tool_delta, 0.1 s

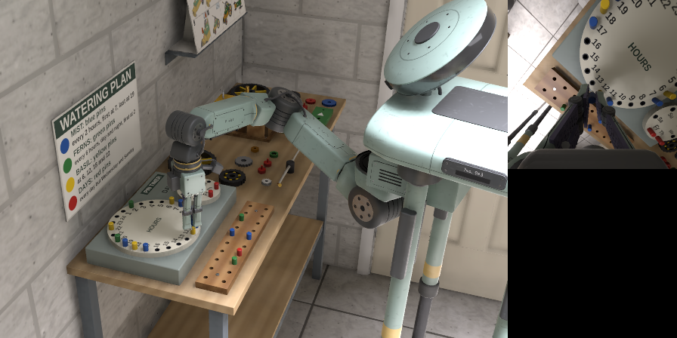R -137 924 1330, 1 100 0, -45 0 89, 10. Base. Camera 1045, 1 51 86, 100 -2 0

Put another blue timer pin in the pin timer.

R509500516500501500490 B500500500
